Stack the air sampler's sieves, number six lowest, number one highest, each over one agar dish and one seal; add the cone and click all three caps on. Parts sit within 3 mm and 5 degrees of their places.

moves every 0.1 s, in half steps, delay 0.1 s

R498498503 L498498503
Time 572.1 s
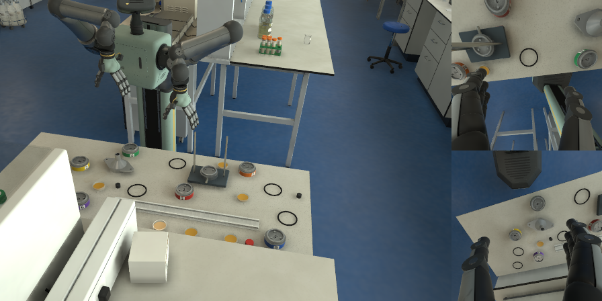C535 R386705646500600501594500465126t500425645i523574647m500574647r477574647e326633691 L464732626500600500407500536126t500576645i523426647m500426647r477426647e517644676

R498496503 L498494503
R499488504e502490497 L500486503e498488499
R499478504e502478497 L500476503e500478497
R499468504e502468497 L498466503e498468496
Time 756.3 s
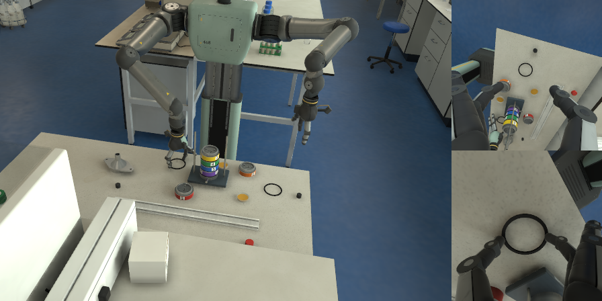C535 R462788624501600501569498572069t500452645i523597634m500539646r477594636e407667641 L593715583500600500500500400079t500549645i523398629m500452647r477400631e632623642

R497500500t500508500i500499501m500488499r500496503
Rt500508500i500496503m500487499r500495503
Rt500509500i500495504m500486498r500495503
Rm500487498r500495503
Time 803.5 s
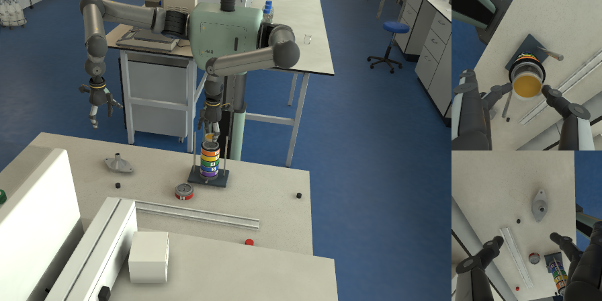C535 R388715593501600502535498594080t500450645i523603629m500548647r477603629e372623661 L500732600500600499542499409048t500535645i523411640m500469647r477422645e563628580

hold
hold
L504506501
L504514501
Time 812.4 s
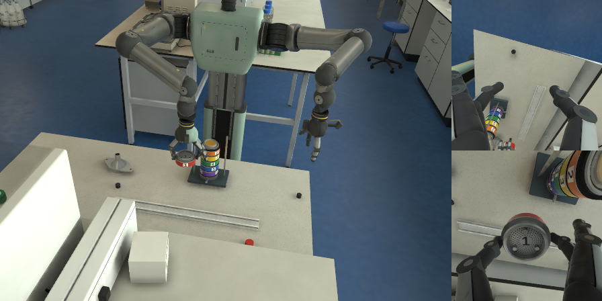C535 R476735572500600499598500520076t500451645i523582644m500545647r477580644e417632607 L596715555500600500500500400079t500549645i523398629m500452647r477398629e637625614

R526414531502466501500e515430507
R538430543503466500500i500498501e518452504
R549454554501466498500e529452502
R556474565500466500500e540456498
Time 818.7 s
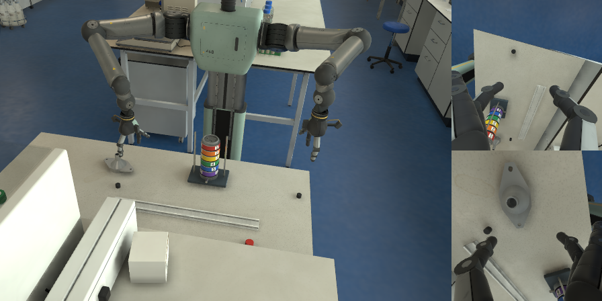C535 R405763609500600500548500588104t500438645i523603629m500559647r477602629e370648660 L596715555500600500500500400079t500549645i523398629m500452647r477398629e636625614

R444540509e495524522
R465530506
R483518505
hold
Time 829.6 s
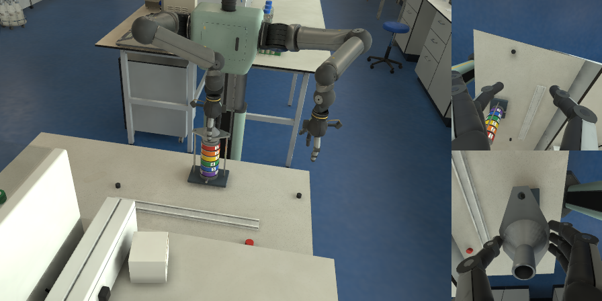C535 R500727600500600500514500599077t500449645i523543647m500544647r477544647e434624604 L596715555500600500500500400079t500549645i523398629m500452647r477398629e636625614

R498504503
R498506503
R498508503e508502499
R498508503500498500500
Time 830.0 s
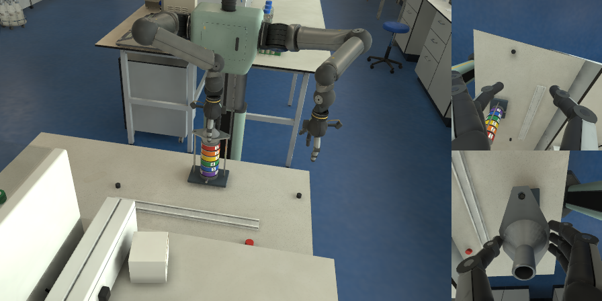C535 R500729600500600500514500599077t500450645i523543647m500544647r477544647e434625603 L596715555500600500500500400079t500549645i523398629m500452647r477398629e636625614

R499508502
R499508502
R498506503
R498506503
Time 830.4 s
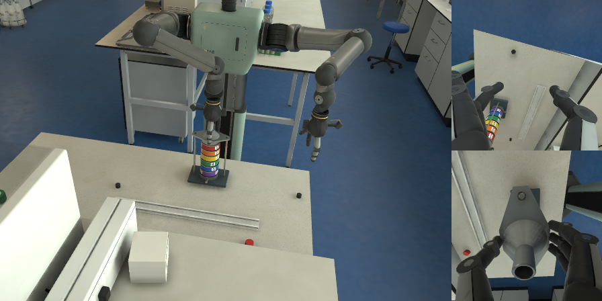C535 R500731600500600500513500599077t500450645i523543647m500544647r477544647e435626603 L596715555500600500500500400079t500549645i523398629m500452647r477398629e636625614

R498506503
hold
hold
R499502502t500519498i500492500m500487499r500491500
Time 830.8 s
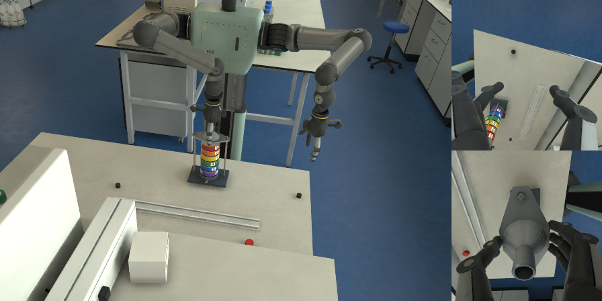C535 R500732600500600500513500599077t500449645i523544647m500544647r477544647e435626603 L596715555500600500500500400079t500549645i523398629m500452647r477398629e636625614

Rt500509502i500509502m500498502r500509502
Rt500493504i500529499m500509503r500530499
R498502503t500479501i500547489m500524500r500546490
Rt500477499i500541487m500526498r500547482
Ri500528486r500526487
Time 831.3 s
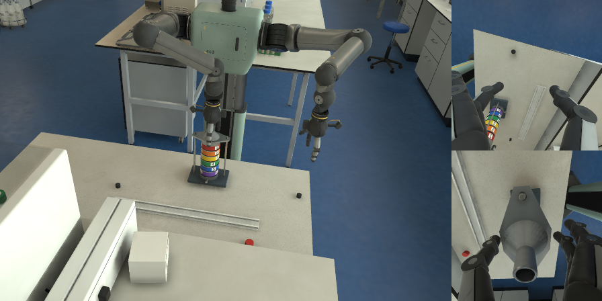C535 R500733600500600500513500599113t500435648i523586641m500565649r477587640e435627603 L596715555500600500500500400079t500549645i523398629m500452647r477398629e636625614

Rt500491498i500517489r500513491
Rt500494498r500507494
hold
R493488502t500502499i500502498m500497500
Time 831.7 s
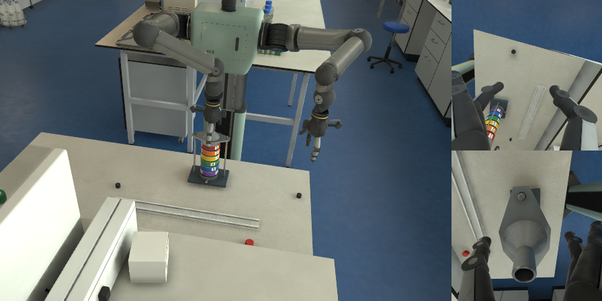C535 R500733600500600500513500599126t500426645i523602630m500574647r477601630e435627603 L596715555500600500500500400079t500549645i523398629m500452647r477398629e636625614

R483472502t500506500m500493500
R462460500500502500500t500509500m500490500 L499510507t500496500m500503500
R437458499500504500500t500510500m500490500 L499530514t500492500m500507500
R417462498500504500500t500509499m500490499 L501556521t500489500m500510500
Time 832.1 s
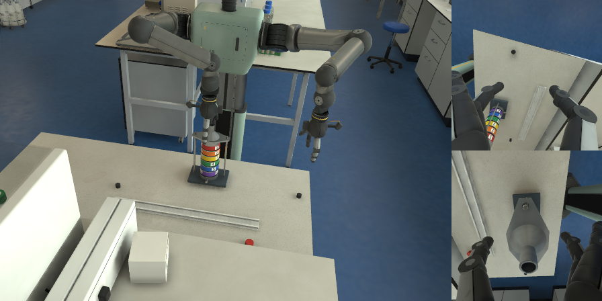C535 R492725600500600500515500599111t500434646i523602629m500563647r477602629e426622606 L597718556500600500500500400074t500546645i523398629m500455647r477398629e637626614

R406470497500504500500t500508499m500490499e414476542 L505578527t500490500m500511500
R401476496500506500500t500506500m500489500e413480549 L506592531498500499500t500492500m500511500
R398478496500506500500t500506500m500495500e414486554 L507600533t500496500m500505500e504548501
R398480496500506500500t500507500m500494500e419492558 L507602536t500495500m500505500e509562502
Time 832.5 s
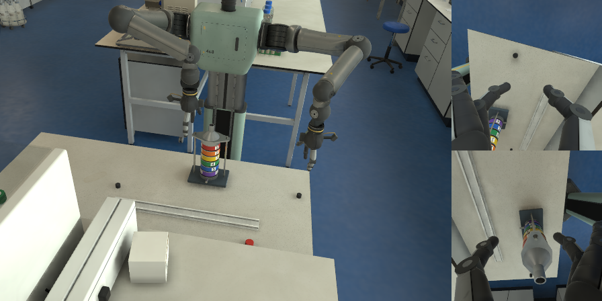C535 R471720598500600500519500598092t500442645i523602629m500552647r477602629e406617617 L598738562500600500500500400053t500537645i523398629m500466647r477398629e639635615

R400480498502506501500t500508500e425494560 L508600535500500500500t500495500m500504500e508564503
R398480496502506501500t500499500i500499501m500494500r500499500e429498564 L508602535t500499500m500503500
R398482496500506500500t500507500i500496504m500482499r500496504e438498566 L507600533t500495499i500501501m500508498r500501501
R398482496500508500500t500499499i500501500m500500501r500501500 L506596531498502499500t500499500i500500499m500501500r500500499e494544495
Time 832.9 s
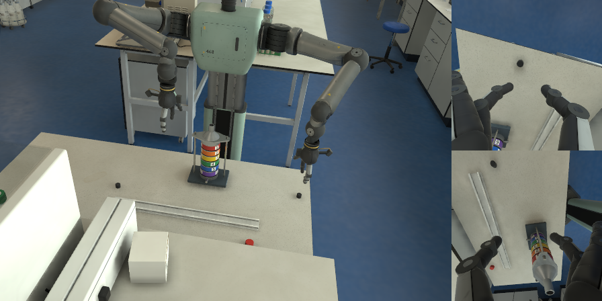C535 R449716597501600500523500597079t500446645i523602630m500544646r477601630e390616632 L599761569500600501500501400045t500534645i523398630m500471647r477398630e639646615

R400482498499508502500t500503499i500501499m500504500 L505590529t500498500e492546494
R400480498500506503500t500503499m500508500 L504576524e489538491
R398480496502506501500t500502500i500502498m500504500 L503554515
R401482496500508500500m500502500 L501532508i500498498r500498498
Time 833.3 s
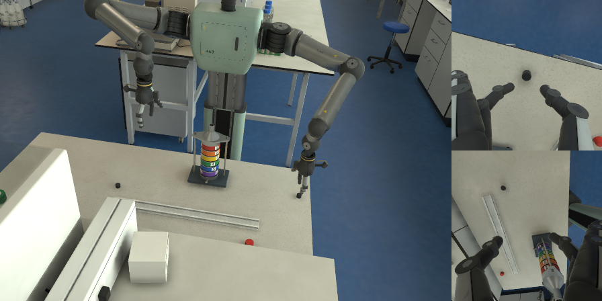C535 R427711595501600500528500596079t500450645i523600631m500547647r477602629e379617647 L600778574500600501500501400044t500532645i523401633m500471647r477401633e637654613

R401482496499506502500 L499512504
R400480498500506503500 Li500498498r500498498
R400482498500506503500
R406486497500506500500 Li500498498r500498498
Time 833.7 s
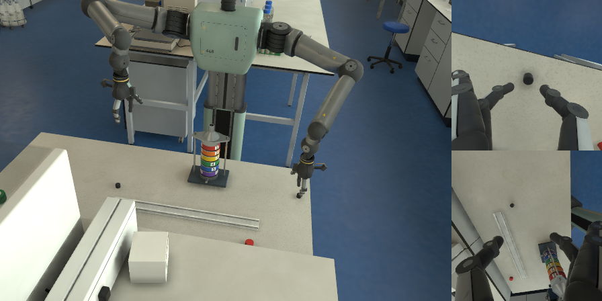C535 R405708594500600500533500595080t500450645i523601631m500548647r477603629e373621659 L600780574500600500500500400043t500532645i523403634m500471647r477403634e637655613

R414488496e493502522
R430496498500502503500
R448502498
R469506501 L502500501
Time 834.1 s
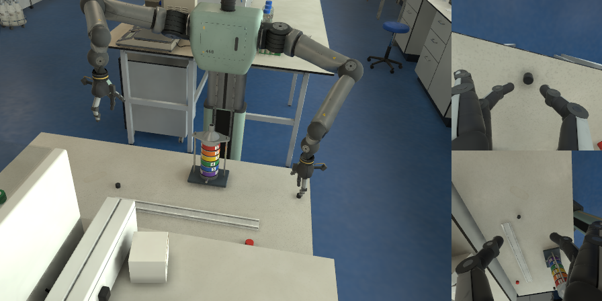C535 R389707593501600500534500594080t500450645i523601631m500548647r477603629e371622663 L600780574500600500500500400043t500532645i523405635m500471647r477405635e637655613

hold
Li500495496
Lr500495496
hold
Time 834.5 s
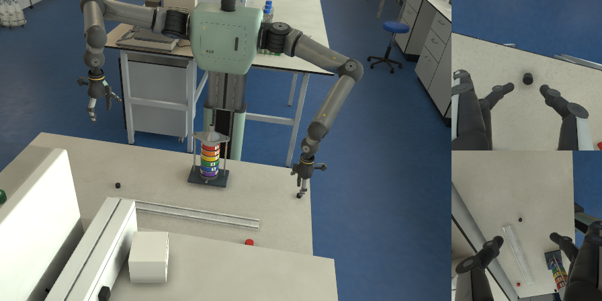C535 R388707593500600500535500594080t500450645i523601631m500548647r477603629e371622663 L600780574500600500500500400043t500532645i523402633m500471647r477404635e637655613

Li500496496
Li500497497r500496496
R502498501 L502498501i500497497r500497497
Lr500497497
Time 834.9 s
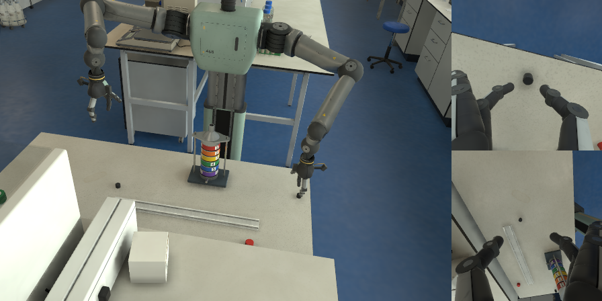C535 R388707593500600500535500594080t500450645i523601631m500548647r477603629e371622663 L600780574500600500500500400043t500532645i523401632m500471647r477401632e637655613

hold
hold
L501522498
L504544495t500498500m500502500
L504538498499500502500t500495500m500506500
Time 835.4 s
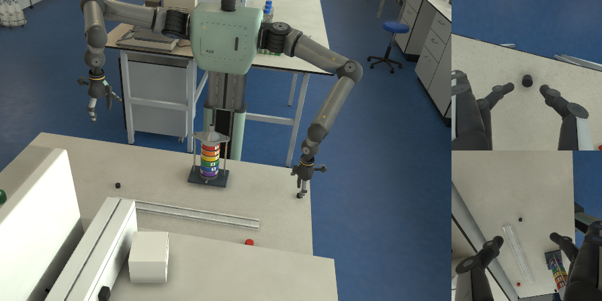C535 R388707593500600500535500594080t500450645i523601631m500548647r477603629e371622663 L601785574500600501500501400043t500532645i523401632m500471647r477401632e635658611

L500520500t500492500m500509500
L502508501t500489500m500511500
L500500503498500499500t500488500m500511500
Lt500488500
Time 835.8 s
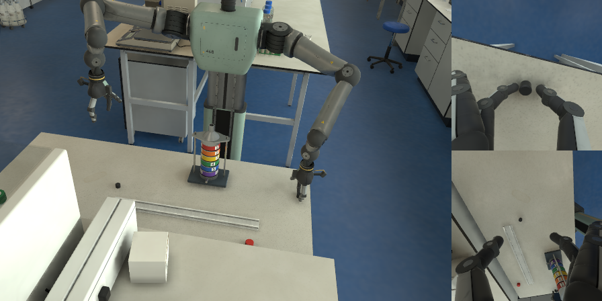C535 R388707593500600500535500594080t500450645i523601631m500548647r477603629e371622663 L601788573500600500500500400022t500522645i523401632m500482647r477401632e635659611

Lt500495500m500506500
Lt500497499i500497497m500508497r500497497
Lt500491495i500500499m500519491r500500499
Lt500484492i500503502m500528485r500503502
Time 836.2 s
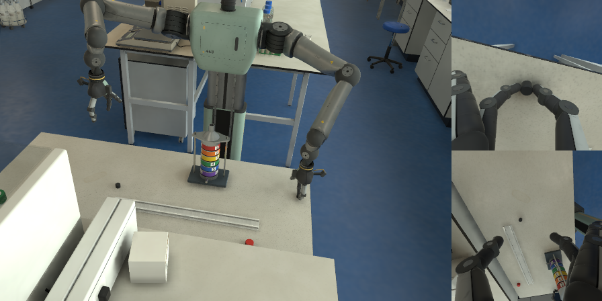C535 R388707593500600500535500594080t500450645i523601631m500548647r477603629e371622663 L601788573500600500500500400017t500519645i523402633m500485647r477402633e635659611

Lt500482491i500505504m500528485r500505504
L499496502t500481492i500505503m500527487r500505503
L493478502i500503502r500503502
L483456505i500502501r500502501
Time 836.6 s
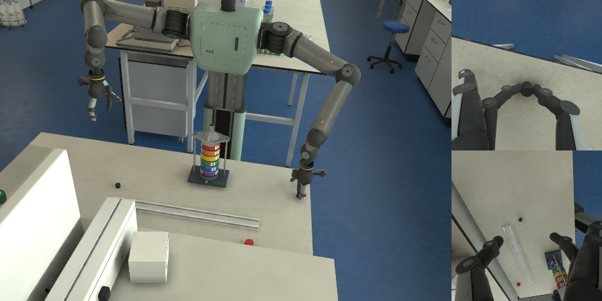C535 R388707593500600500535500594080t500450645i523601631m500548647r477603629e371622663 L600786573500600500500500400015t500518644i523411640m500486646r477411640e635658611

L467438510502500501500
L450430514e502472497
L437428519e496472489
L427428519
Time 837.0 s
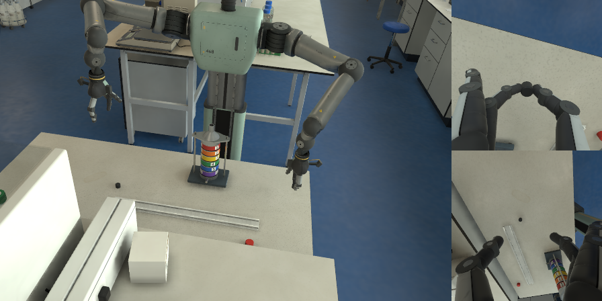C535 R388707593500600500535500594080t500450645i523601631m500548647r477603629e371622663 L590772576499600500500500400015t500518644i523415643m500485646r477415643e637653612

L422430518
L421430519
L421432522
L423432521
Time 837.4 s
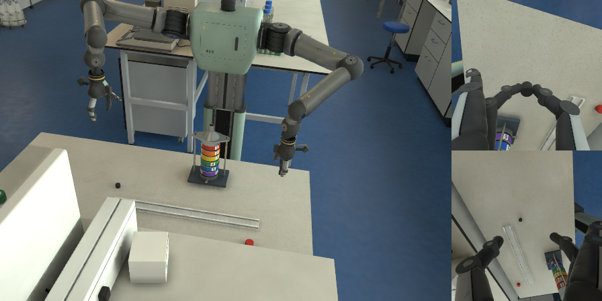C535 R388707593500600500535500594080t500450645i523601631m500548647r477603629e371622663 L571755581500600500500500400015t500518644i523416643m500485646r477416643e633649607

L423434521e456474455
L420432521e450468450
L421432519e448466454
L421432519e436450452
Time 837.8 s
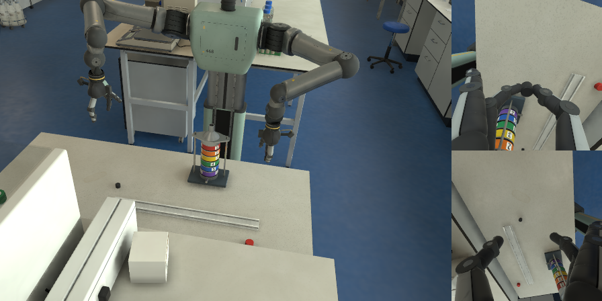C535 R388707593500600500535500594080t500450645i523601631m500548647r477603629e371622663 L554740585500600500499500400015t500518644i523416643m500485646r477416643e623642598

L420430521e428432453
L423432521e426428462
L423430521e421420471
L423432521e423430478
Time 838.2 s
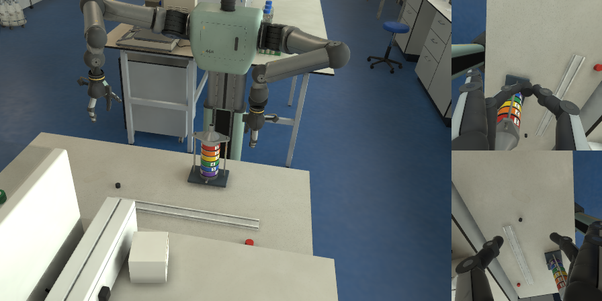C535 R388707593500600500535500594080t500450645i523601631m500548647r477603629e371622663 L539727589500600500500500400015t500518644i523416643m500485646r477416643e607626589

L421432522e425444482
L421434522e425440489
L420438521e418438497
L416444523e420450498
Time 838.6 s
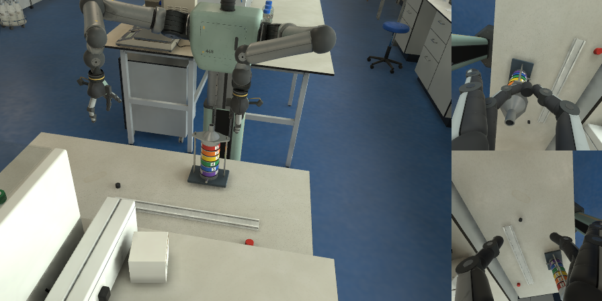C535 R388707593500600500535500594080t500450645i523601631m500548647r477603629e371622663 L522713593500600500500500400015t500518644i523416643m500485646r477416643e589612587

L411456526e416466497
L406468525e408480497
L405482524e403492497
L406498525e404502498
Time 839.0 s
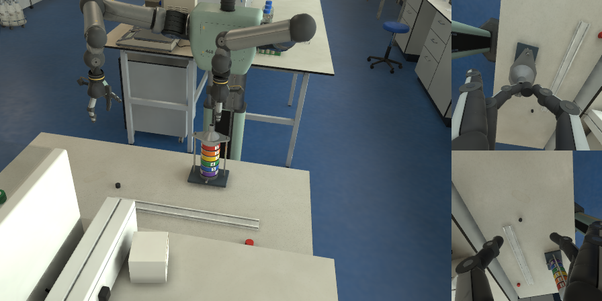C535 R387707593500600500535500594080t500450645i523601631m500548647r477603629e371622663 L501706598501600500500500400014t500518644i523416643m500485646r477416643e569606587

L416518526e410516498
L430538521e420528498
L450554514
L471562508
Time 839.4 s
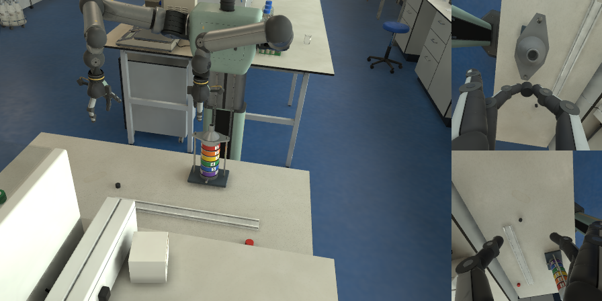C535 R387707593500600500535500594080t500450645i523601631m500548647r477603629e371622663 L484715603501600500499500400014t500518644i523416643m500485646r477416643e551612586

L488554506
L499540504
L503520502
R503498502 L503504502
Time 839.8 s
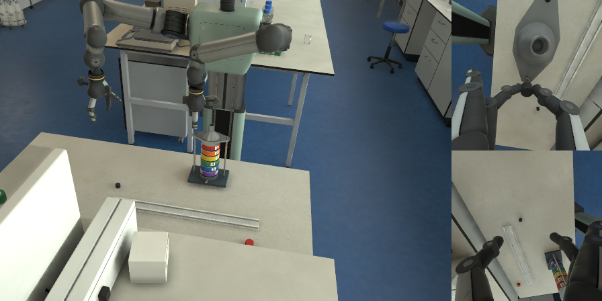C535 R388707593500600500535500594080t500450645i523601631m500548647r477603629e371622663 L483723603500600500499500400014t500518644i523416643m500485646r477416643e547618585

hold
hold
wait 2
L504498501
hold
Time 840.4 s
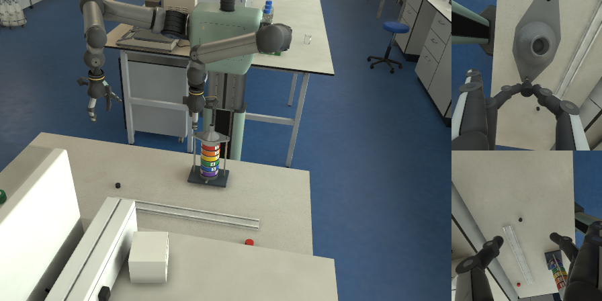C535 R388707593500600500535500594080t500450645i523601631m500548647r477603629e371622663 L483722603500600500499500400014t500518644i523416643m500485646r477416643e547618585

L504498501
hold
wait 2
L503502502t500476488m500536480
L505506504t500474487i500496497m500537478r500496497
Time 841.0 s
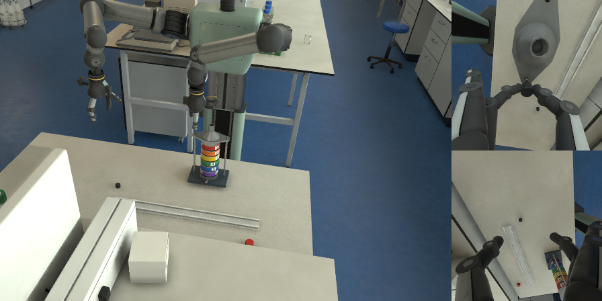C535 R388707593500600500535500594080t500450645i523601631m500548647r477603629e371622663 L483722603500600500499500400014t500518644i523416643m500486646r477416643e547618585

L506508502t500474486m500538477
L506510502
L503510502
L503510502
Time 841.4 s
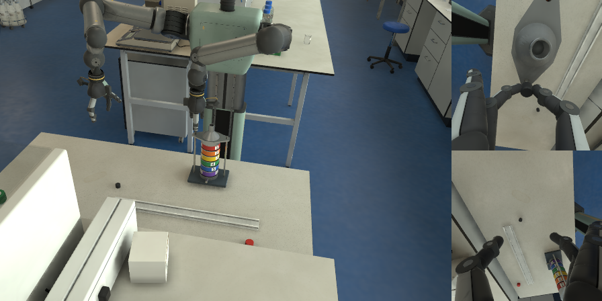C535 R388707593500600500535500594080t500450645i523601631m500548647r477603629e371622663 L483725603500600500499500400013t500517644i523416643m500486646r477416643e547620584

L502510501
L502510501
L503510502
L503510502
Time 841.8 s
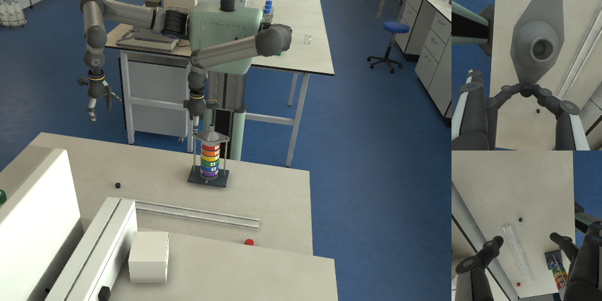C535 R388707593500600500535500594080t500450645i523601631m500548647r477603629e371622663 L483727603500600500500500400013t500517643i523417643m500485646r477417643e547621584

L503510502
L503510502
L503510502
L502510501
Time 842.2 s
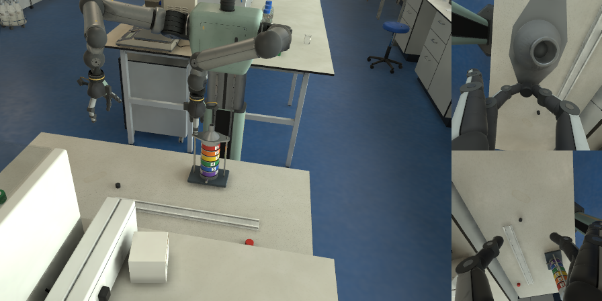C535 R388707593500600500535500594080t500450645i523601631m500548647r477603629e371622663 L483730603500600500499500400013t500516643i523417643m500485646r477417643e546623584

L502512501
L503514502
L502498501
hold
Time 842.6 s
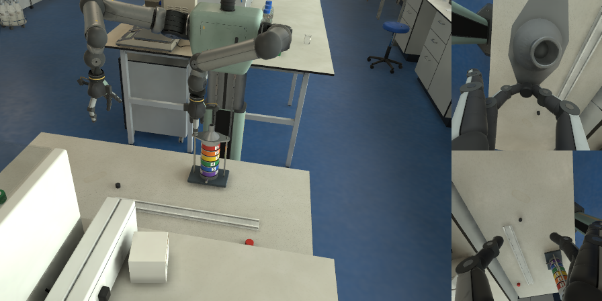C535 R388707593500600500535500594080t500450645i523601631m500548647r477603629e371622663 L483730603500600500499500400013t500516643i523417643m500485646r477417643e546623584

Lt500476488m500539476
hold
hold
L502500501
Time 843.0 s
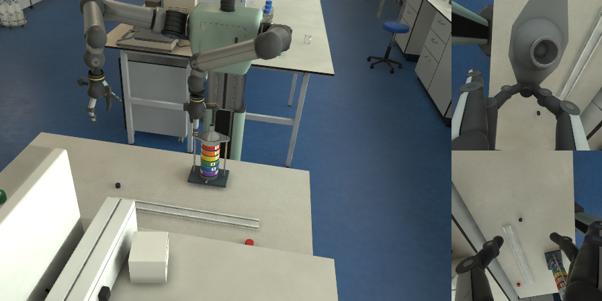C535 R388707593500600500535500594080t500450645i523601631m500548647r477603629e371622663 L483730603500600501499501400013t500516643i523417643m500485646r477417643e546623584

hold
L503498502
L503496502
hold
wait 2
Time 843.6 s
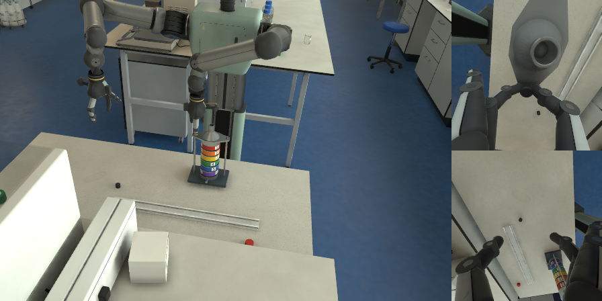C535 R388707593500600500535500594080t500450645i523601631m500548647r477603629e371622663 L483730603500600501499501400013t500517643i523416643m500485646r477416643e546623584

Li500495497m500537477r500495497
Lt500488496i500497499m500520492r500497499
L502498501t500501500i500501500m500501500r500501500
Li500502501m500499500r500502501
hold
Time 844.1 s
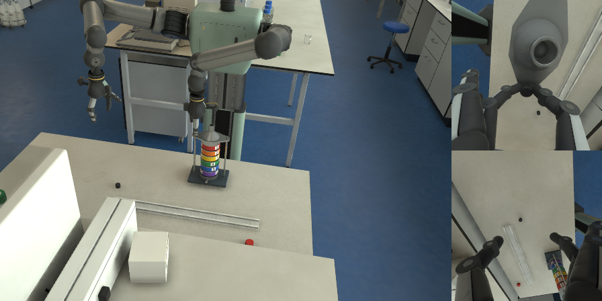C535 R388707593500600500535500594080t500450645i523601631m500548647r477603629e371622663 L483730603500600500499500400018t500519644i523416643m500483647r477416643e546623584

Lt500500499i500499500m500500499r500499500
Lt500501500i500498499m500499500r500498499
Lt500506500i500495497m500494500r500495497
Lt500511501i500491494m500490500r500491494
Lt500509501i500489492r500489492
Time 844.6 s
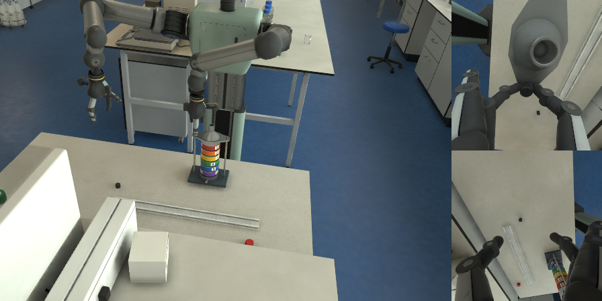C535 R388707593500600500535500594080t500450645i523601631m500548647r477603629e371622663 L483730603500600500499500400024t500522644i523413641m500480647r477413641e546623584

Lt500505501i500493495m500496500r500493495
Lt500501501i500491493r500491493
Ri500502498
R506510499t500504500m500497500 Li500493494r500493494
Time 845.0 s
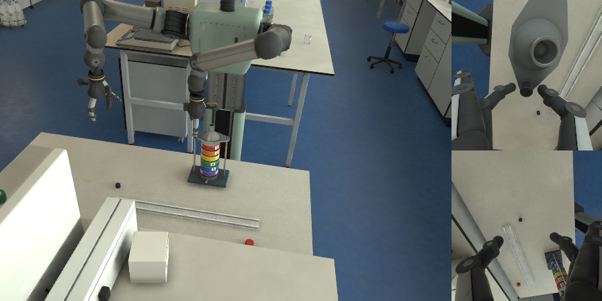C535 R388707593500600500535500594080t500450645i523601631m500548647r477603629e371622663 L483730603500600500499500400037t500528645i523403634m500474647r477403634e546623584

R509532495t500508500m500493500
R513556490t500511500i500502498m500490500
R515576484t500510500m500489500 Li500498498
R516586482t500507500m500488500 L504484501t500504500m500497500
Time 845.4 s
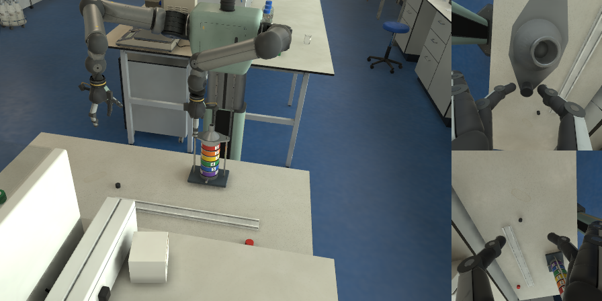C535 R389717591500600500535500594065t500457645i523600631m500540647r477603629e372626658 L483730603500600500499500400036t500528645i523399630m500474647r477398630e546623584

R519594482t500508500m500495500 L507458501t500507500m500493500r500499499
R520594480t500504500m500495500 L517434498497498500500t500510500i500498498m500490500
R520594480t500505500m500497500e514548453 L532418492t500512500m500489500
R520594480t500501500m500498500e515566458 L548412484500500500500t500512500i500497497m500488500
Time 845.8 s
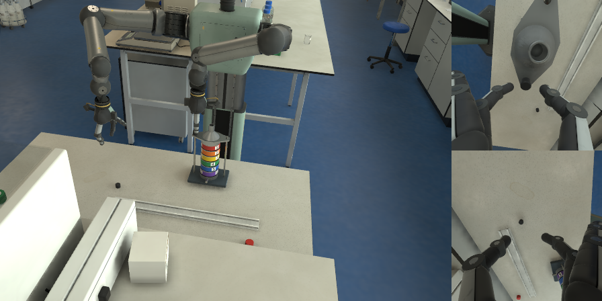C535 R393741585500600501535499594049t500465645i523600632m500532647r477603629e375634648 L487717601500600499500499400053t500536645i523399631m500465647r477399630e552614585

R521596483t500507499i500501499m500489498r500498502 L565420475t500513500m500488500r500498498e581450510
R519594482t500502500i500503498m500499500r500500499 L580432469t500510500m500490500e592456509
R520594478t500503499m500496499r500499500e530554452 L590442464m500494500e598464511
R518594484t500500501m500504500r500501499 L596460466e598466524
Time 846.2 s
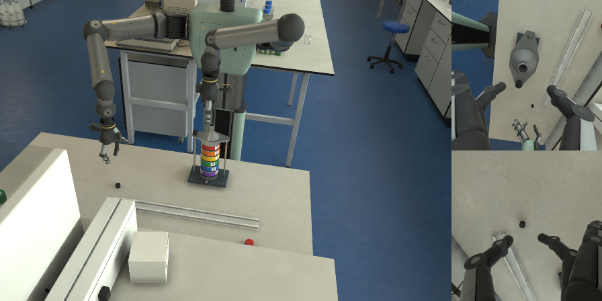C535 R397760581500600501535499594041t500468645i523600631m500527646r477601630e380646638 L500703596500600499500499400076t500547645i523399631m500454647r477399631e573605587

R514584486m500503500 L598468463e596464533
R510566490499498502500 L601476462500500500500e598482531
R508546493 L601486462e594502526
R505528497497500500500t500500499 L605494461e590510528
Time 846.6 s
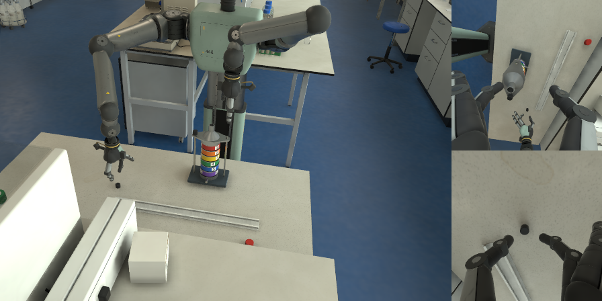C535 R400777578500600501534499594044t500468645i523602629m500529646r477603629e386656631 L522697587499600499500499400079t500549645i523399631m500452647r477399631e595601594

R503510500 L605498461e583514530
L603500459e579518532
L603500459e572522534
L605500461e568522536
